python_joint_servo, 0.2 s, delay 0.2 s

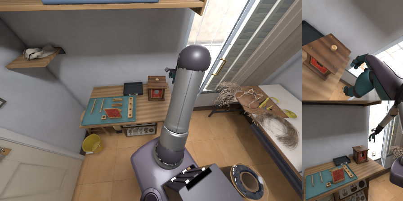R joints 43 36 0 89 34 25 -50, 533 -361 326, 0 0 -100, 94 -35 0, 61, tips 15 9 124, 24 86 125, 6 85 125, -10 40 66, -21 39 60. Torso joints 834. Camera 9 117 913, 54 -28 -79, -46 -89 0
arm.servo_j([0.750, 0.624, 0.001, 1.550, 0.592, 0.429, -0.869])
arm.gripper.move(0.061)
arm.move_thumb(0.015, 0.009, 0.124)
arm.move_index(0.024, 0.086, 0.125)
arm.move_middle(0.006, 0.085, 0.125)
arm.move_ring(-0.010, 0.040, 0.066)
arm.move_little(-0.021, 0.039, 0.060)
torso.move(0.834)

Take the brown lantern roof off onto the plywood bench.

arm.servo_j([0.431, 0.764, -0.217, 1.341, 0.499, 0.446, -0.481])
